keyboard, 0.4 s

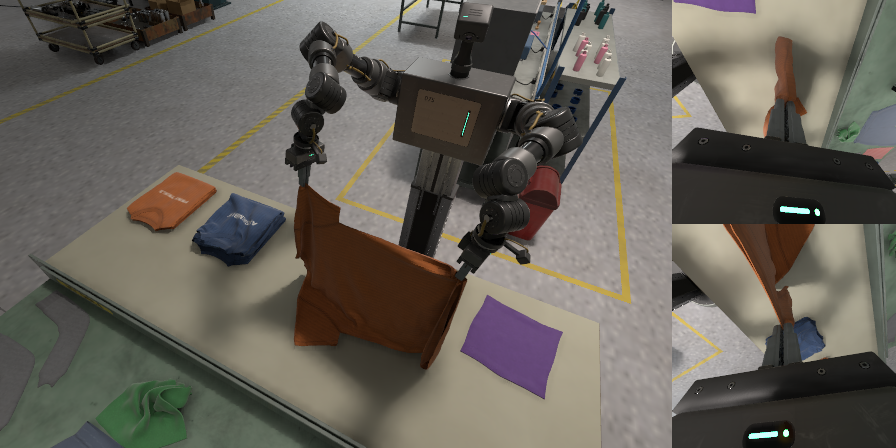R -87 679 836, -10 99 -3, -70 -9 -71, 3. L 329 720 528, -15 99 0, -67 -10 -74, 2. Base. Camera 2016, 1 72 70, 100 -2 0

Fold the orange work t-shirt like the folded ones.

R> a3 w2 e1 z2 L> a6 r1 s1 e1 x1 B -2 0 0.1
